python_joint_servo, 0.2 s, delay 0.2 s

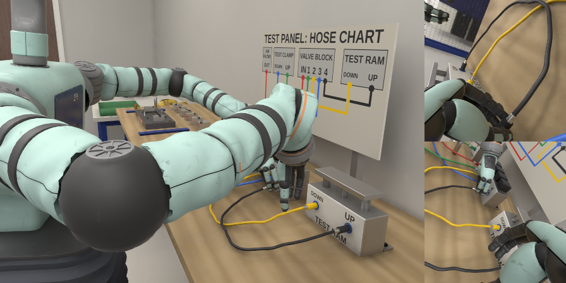R joints 70 65 -53 101 112 -70 10, 526 -169 137, 0 0 -100, 54 84 0, 44, tips 13 11 104, 20 68 105, 5 67 105. L joints 80 55 -81 94 95 -41 -16, 564 107 44, 31 8 -95, -23 97 1, 8, tips 12 -27 106, 20 -47 106, 5 -48 106. Torso joints 258. Base. Camera 334 -733 411, 9 96 -27, 100 -9 0
right.servo_j([1.217, 1.142, -0.930, 1.762, 1.960, -1.217, 0.166])
right.gripper.move(0.044)
right.move_thumb(0.013, 0.011, 0.104)
right.move_index(0.020, 0.068, 0.105)
right.move_middle(0.005, 0.067, 0.105)
left.servo_j([1.399, 0.961, -1.417, 1.638, 1.660, -0.711, -0.275])
left.gripper.move(0.008)
left.move_thumb(0.012, -0.027, 0.106)
left.move_index(0.020, -0.047, 0.106)
left.move_middle(0.005, -0.048, 0.106)
torso.move(0.258)
base.move(0.000, 0.000, 0.000)

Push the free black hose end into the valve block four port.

right.servo_j([1.217, 1.143, -0.930, 1.763, 1.960, -1.217, 0.167])
right.move_thumb(0.013, 0.010, 0.104)
right.move_middle(0.005, 0.068, 0.105)
left.servo_j([1.396, 0.912, -1.373, 1.486, 1.939, -0.819, -0.457])
left.gripper.move(0.000)
left.move_thumb(0.014, -0.052, 0.096)
left.move_index(0.018, -0.035, 0.101)
left.move_middle(0.005, -0.036, 0.101)
